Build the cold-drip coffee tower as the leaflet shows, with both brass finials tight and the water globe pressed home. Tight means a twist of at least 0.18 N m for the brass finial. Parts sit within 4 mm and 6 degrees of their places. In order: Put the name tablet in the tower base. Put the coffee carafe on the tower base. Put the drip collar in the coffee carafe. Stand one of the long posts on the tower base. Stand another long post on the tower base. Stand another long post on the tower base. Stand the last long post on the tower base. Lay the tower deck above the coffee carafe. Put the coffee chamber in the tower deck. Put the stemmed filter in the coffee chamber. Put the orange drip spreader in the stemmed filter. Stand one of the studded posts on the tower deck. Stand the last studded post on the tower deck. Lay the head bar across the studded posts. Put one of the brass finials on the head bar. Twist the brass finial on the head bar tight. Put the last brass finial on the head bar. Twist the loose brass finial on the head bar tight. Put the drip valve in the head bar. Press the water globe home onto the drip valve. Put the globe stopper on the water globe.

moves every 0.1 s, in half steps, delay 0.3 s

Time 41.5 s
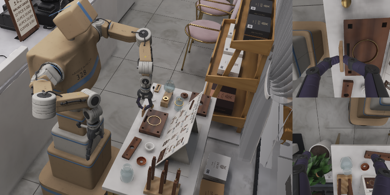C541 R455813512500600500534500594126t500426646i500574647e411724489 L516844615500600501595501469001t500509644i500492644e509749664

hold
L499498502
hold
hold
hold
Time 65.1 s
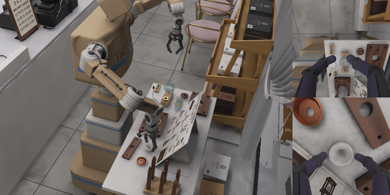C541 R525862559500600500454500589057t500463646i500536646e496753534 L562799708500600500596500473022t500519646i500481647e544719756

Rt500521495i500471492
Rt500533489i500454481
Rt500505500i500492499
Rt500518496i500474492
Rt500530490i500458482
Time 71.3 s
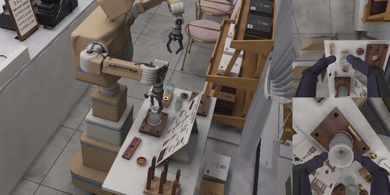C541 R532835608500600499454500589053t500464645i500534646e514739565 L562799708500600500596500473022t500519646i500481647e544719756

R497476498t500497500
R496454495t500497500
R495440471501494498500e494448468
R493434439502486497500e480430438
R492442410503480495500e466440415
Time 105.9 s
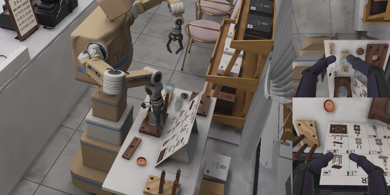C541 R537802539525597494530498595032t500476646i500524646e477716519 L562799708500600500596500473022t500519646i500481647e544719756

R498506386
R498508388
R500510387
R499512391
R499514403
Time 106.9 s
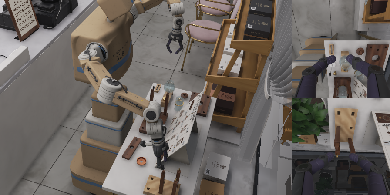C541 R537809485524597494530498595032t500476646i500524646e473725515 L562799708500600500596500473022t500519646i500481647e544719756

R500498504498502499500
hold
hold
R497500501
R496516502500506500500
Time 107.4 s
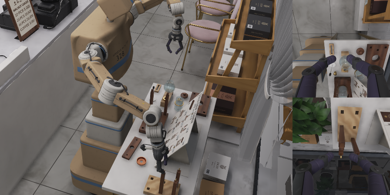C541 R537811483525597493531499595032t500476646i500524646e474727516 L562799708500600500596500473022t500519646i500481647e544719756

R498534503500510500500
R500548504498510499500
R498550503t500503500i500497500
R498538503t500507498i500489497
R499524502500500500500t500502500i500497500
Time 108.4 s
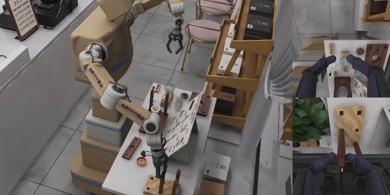C541 R538824483524597491536500593016t500482645i500515644e477734516 L562799708500600500596500473022t500519646i500481647e544719756

Rt500528486i500462478
Rt500501500i500499500
Rt500512496i500483493
Rt500523489i500468482
Rt500528484i500461474
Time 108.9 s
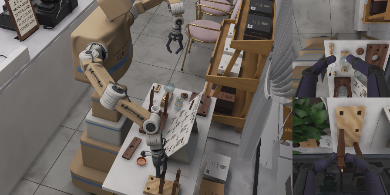C541 R538824483524597491536500593012t500485644i500513644e476735516 L562799708500600500596500473022t500519646i500481647e544719756

Rt500528484i500460474
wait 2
R497478501
R498460503500498500500
R495450516500494500500
R490452531500488500500
R483460562500474500500
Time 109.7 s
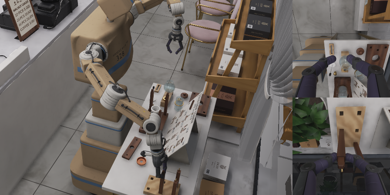C541 R538822483524597491536500593011t500486644i500513644e476732516 L562799708500600500596500473022t500519646i500481647e544719756

R479474591500462500500
R477484610500454500500
R474492614502452501500e474490493
R474494614502450501500e483490497
R473496615502450501500e489492498
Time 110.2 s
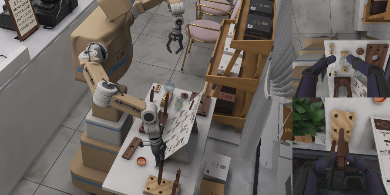C541 R535813494526596494520500598011t500486644i500513644e467727513 L562799708500600500596500473022t500519646i500481647e544719756

R473498615502450501500e496494500
R475496616502450501500
R474496618502450501500
R476496615502452501500
R475498616503450502500
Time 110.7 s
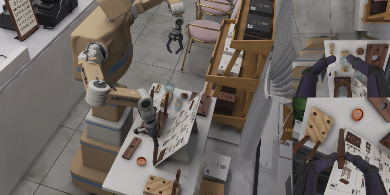C541 R529812523525597505478501597011t500486644i500513644e461725511 L562799708500600500596500473022t500519646i500481647e544719756

R476498615502450501500
R475498616502450501500e552488518
R473496615502450501500e560486525
R475496612502452501500e565490531
R474500614502452501500e574492541
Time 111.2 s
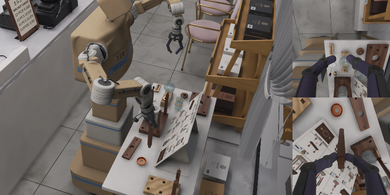C541 R523812553520597515438501579011t500486644i500513644e467724513 L562799708500600500596500473022t500519646i500481647e544719756

R476506607502454501500
R479510595502460501500
R484516572503470499500
R489518545503480499500
R493512519
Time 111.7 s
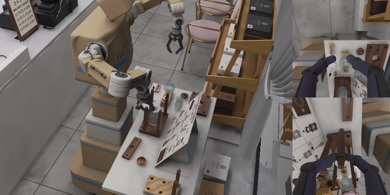C541 R516812581512597522411500546011t500486644i500513644e485721523 L562799708500600500596500473022t500519646i500481647e544719756

hold
R496498500500500500500
hold
hold
hold
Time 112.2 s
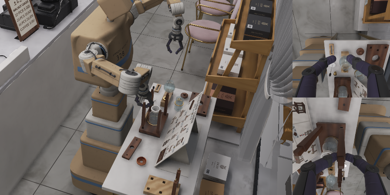C541 R514816592508597525405500531011t500486644i500513644e493724529 L562799708500600500596500473022t500519646i500481647e544719756

R498498499
R499498497
R498500496
hold
hold
hold
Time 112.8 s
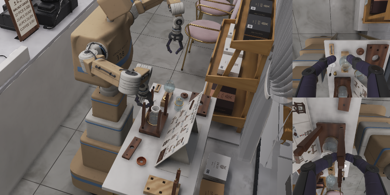C541 R514816592508597525405500531011t500486644i500513644e493724529 L562799708500600500596500473022t500519646i500481647e544719756

R498500499500502500500
R497504501500504500500
R497506501500506500500
R497506501
R498504499
R498504499
R497506501
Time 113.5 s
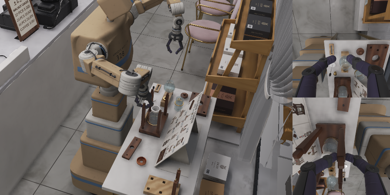C541 R514817592508597524406499533011t500486644i500513644e494725529 L562799708500600500596500473022t500519646i500481647e544719756

R497506501
R496506500
R497508498
R498508499
R498506499
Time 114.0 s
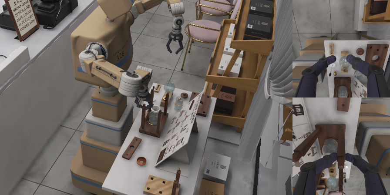C541 R514819592508597524406500534011t500486644i500513644e494727529 L562799708500600500596500473022t500519646i500481647e544719756

R497506501
R497508501
R497508501
R498506499
hold
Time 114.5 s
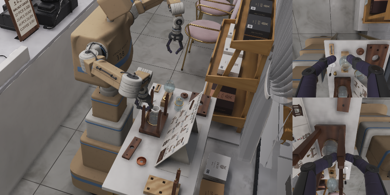C541 R514822592508597524406500534011t500486644i500513644e494729529 L562799708500600500596500473022t500519646i500481647e544719756

hold
R498498499
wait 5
Rt500517492i500474487
Rt500503499i500495499
Rt500498500i500501500
Rt500498500i500502500
hold
hold
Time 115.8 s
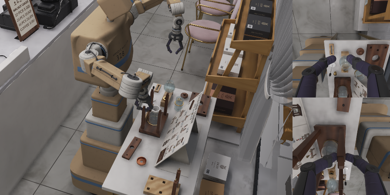C541 R514823592508597524406500534012t500485645i500514645e494730529 L562799708500600500596500473022t500519646i500481647e544719756

R496490500t500497500i500503500 L501496494t500509500i500491500
R497470498 L514496481497500501500t500521500i500479500e510490480
R499452494t500498500 L532504463494502501500t500531500i500468500e518482464
R497444486497500501500t500498501i500503501 L550522446489502503500t500537500i500462500e526488450
R492448467494500501500t500497501i500503501 L563540436487502502500t500534500i500462499e534506441
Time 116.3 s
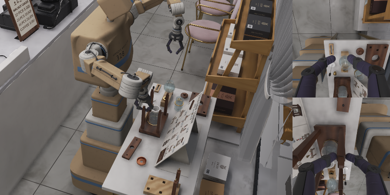C541 R514822592508597524406500534019t500481645i500517645e494729529 L562799707500600500596500473030t500524646i500478647e544719756

R489458434491500504500i500503501 L570552433487502502500t500521500
R485468406487500506500i500503501 L571558431486502500500t500510500
R484472393486500508500 L568558432485500502500t500506499
R482470392484500507500t500499500 L568560432485500502500
R483470391484498507500 L568562432486502500500t500502499
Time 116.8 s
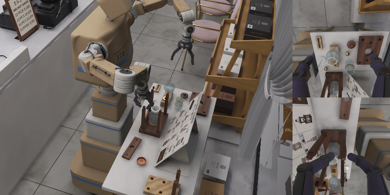C541 R513809579507598518406500534027t500478646i500522646e485718523 L580810691496599490596501471126t500572647i500427647e553721739

R484470393482498506500e447480479 L566564435488502500500
R485472399484500507500e458480488 L560562441488502500500t500499500
R485476413485500505500 L551558452488500500500
R489482434488500504500 L534548467491500499500
R491488457 L519534481
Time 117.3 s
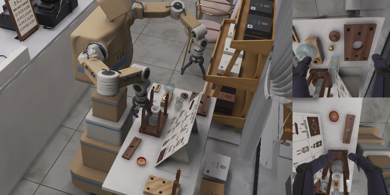C541 R509803554503600507406500534030t500477646i500523647e471715517 L596825675492598480595501470126t500575646i500426646e559731721

R495492481 L506516494
R498496496497500501500
hold
L496498502
hold
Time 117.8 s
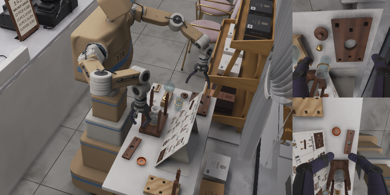C541 R508800541500600501406500534030t500477646i500523647e464714514 L602834668492597476595501469126t500574646i500426646e558743704

hold
R497496505 L493498503
R499496506
hold
hold
hold
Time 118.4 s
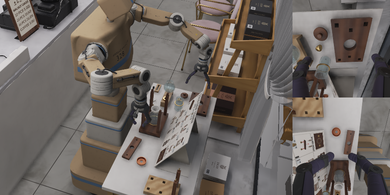C541 R508800542500600500406500534030t500477646i500523647e465713515 L602834668492597476595500470126t500574646i500426646e558743705

B502498500
B508491500
B517481501
B522475501
B522476501
B513486500
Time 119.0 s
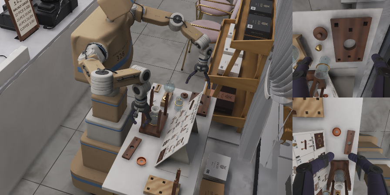C541 R508799541500600500406500534030t500477646i500523647e466713513 L603834668492597475595500470126t500574646i500426646e559743703

hold
hold
hold
hold
hold
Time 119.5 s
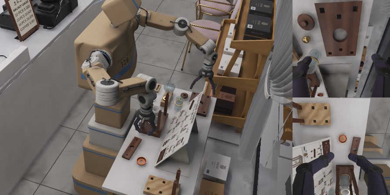C541 R514800529500600501406500534030t500477646i500523647e471713502 L608834655492597476595500470126t500574646i500426646e564743693

hold
hold
hold
hold
hold
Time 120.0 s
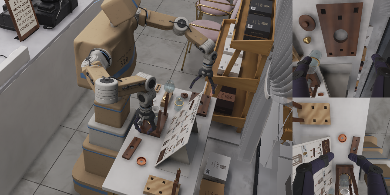C541 R514800529500600500406500534030t500477646i500523647e471713502 L608834656492597476595500470126t500574646i500426646e564743693

hold
R498508503e505530496 L496508502e500514493
R498524503e506564490 L496524502e499530494
R497540501e507578493 L494540501e500546496
R497550501e508570495 L496550502e500554493
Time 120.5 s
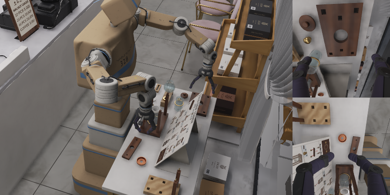C541 R514800529500600500406500533030t500477646i500523647e471713502 L608834656492597476595500470126t500574646i500426646e564743693

R498554503e508558498 L495554504e500556493
R498546503e507546500 L496546502e500550493
R499540502e506542501 L495540504e500548496
R499538502e504542500 L496538502e502546497
R499538502e504544500 L496538502e503544499
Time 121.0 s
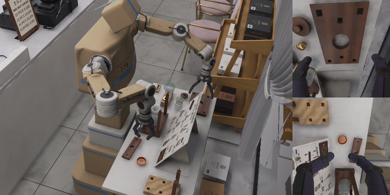C541 R513812529500600500406500534030t500477646i500523647e472730501 L608847656492597476595500470126t500574646i500426646e564753693

R499528502e502538501 L496528502e503536502
R499514502e503522502 L496512502e502522501
hold
hold
hold
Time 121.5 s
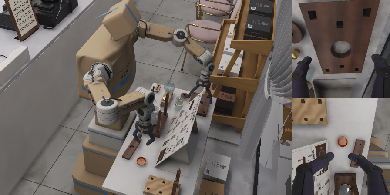C541 R514822529500600500406500534030t500477646i500523647e472740500 L608856656492597476595500470126t500574646i500426646e565764694

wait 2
Lt500503499i500496499
Lt500512493i500488494
Lt500521486i500479487
Lt500523482i500476484
Li500481487
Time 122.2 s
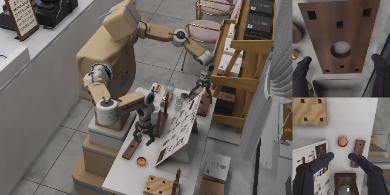C541 R514822529500600500406500534030t500477646i500523647e472741500 L608856656492597476595500470126t500575646i500425646e565764694

hold
hold
Li500499499
L496498502t500496503i500504502
L497508505t500488510i500514508
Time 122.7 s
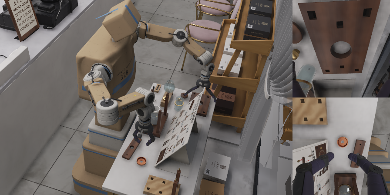C541 R514822529500600500406500534030t500477646i500523647e472741500 L608856656492597476595500470126t500601627i500398630e565764694

L497522505t500488511
L497532505t500489509i500512507
L498532503t500499501i500502501
R498496503 L498526503t500489505i500518508
L498516503t500495503i500507505
L496508502t500491506i500508506
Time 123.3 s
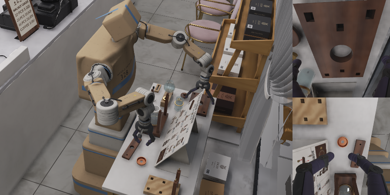C541 R514822529500600500406500534030t500477646i500523647e472741500 L608860657492597476595500470126t500589637i500411637e564768693

Lt500492504i500512505
Lt500502500i500499500
Lt500496503i500503503
Lt500493503i500503502
Lt500488503i500497499
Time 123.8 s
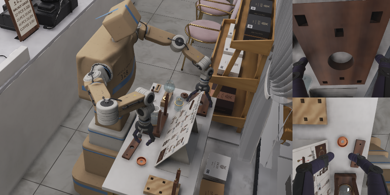C541 R514822530500600500406500534030t500477646i500523647e472741500 L608865657492597476595500470126t500579643i500423644e563772690

Lt500491502i500507503
Lt500488504i500527507
Lt500476506i500553507
Lt500465506i500563503
Lt500464505i500560502
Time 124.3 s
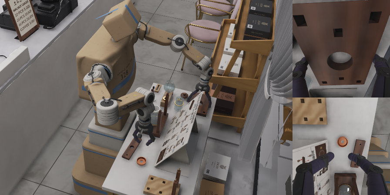C541 R514822530500600500406500534030t500477646i500523647e472741500 L608865657492597476595500470126t500571646i500423645e563772690

Lt500459505i500561500
hold
Lt500460504
L496496502
L496480502
L494456501
L494422501
L495398504
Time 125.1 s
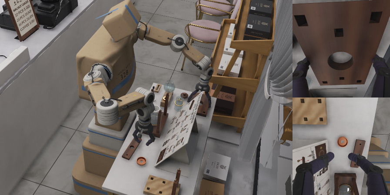C541 R514822530500600500406500534030t500477646i500523647e472741500 L608865657493597476595500470126t500571647i500428647e563772690

L495384504
L495378504
L493380503
L496378502
L496378502
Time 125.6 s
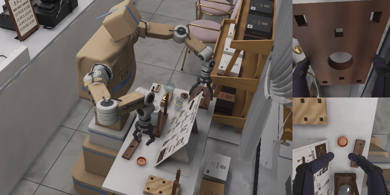C541 R514822530500600500406500534030t500477646i500523647e472741500 L609846657493597476595499470126t500571646i500428647e566757698

L494380501
L491382499
L485382493
L470388484e472432480
L450400471e469430497
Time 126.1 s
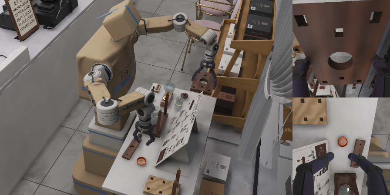C541 R514822530500600500406500534030t500477646i500523647e472741500 L608816657493597476595499470126t500571646i500428647e563739700

L425430461e473444516
L409458449e480462525
L403490444e491486525
L402508442e502502513
L402520442e507514500
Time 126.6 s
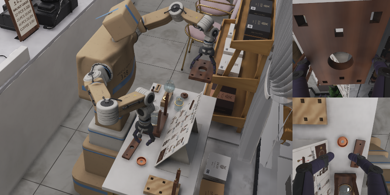C541 R513822530500600500406500534030t500477646i500523647e472741500 L597790650493597476595499470126t500571646i500428647e556720701

L402522442499502502500e508516486
L400524441e509516477
L402524442e508514465
L400526441e505514454
L402526442e503514446
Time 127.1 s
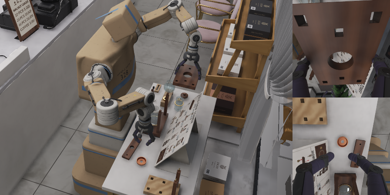C541 R514822530500600500406500534030t500477646i500523647e472741500 L573794634493597476595499470126t500571646i500428647e557722702

L404526443e498514438
L404526443e494514430
L409530446499502502500e490516428
L416532450
L439530465
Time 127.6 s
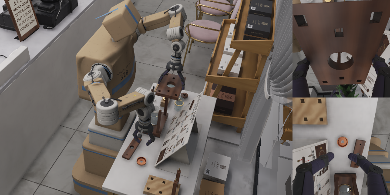C541 R514822529500600500406500534030t500477646i500523647e472741500 L550801620493597476595499470126t500571646i500428647e557724691

L462526481
L481516493
hold
hold
L498496503
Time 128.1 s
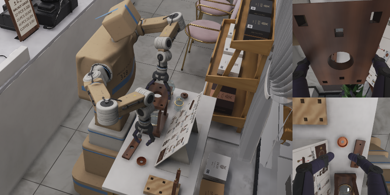C541 R513822529500600500406500534030t500477646i500523647e472741501 L533809609492597476595500469126t500571646i500428647e555728676

hold
L499500502
L501504503497500501500
L501506503
L500504504
L498502503
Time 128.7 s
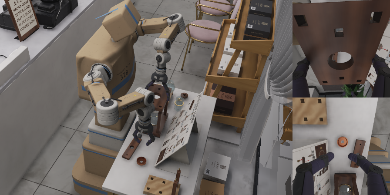C541 R514822529500600500406500534030t500477646i500523647e472741501 L532811608492597476595500469126t500571646i500428647e555729675

L498502503
L499504502
L499504502
L498504503
L498506503
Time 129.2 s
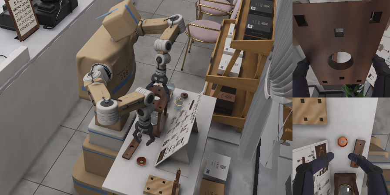C541 R514822529500600500406500534030t500477646i500523647e472741501 L532813608492596475595500469126t500571646i500428647e555731675

L500506504
L499506502
L498506503
L498506503
L498504503
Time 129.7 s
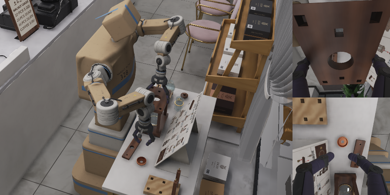C541 R514822529500600500406500534030t500477646i500523647e472741501 L532815608492596475595500469126t500571646i500428647e556732675

L499502502
hold
hold
L498500503t500464505i500556502
Lt500484504i500525505
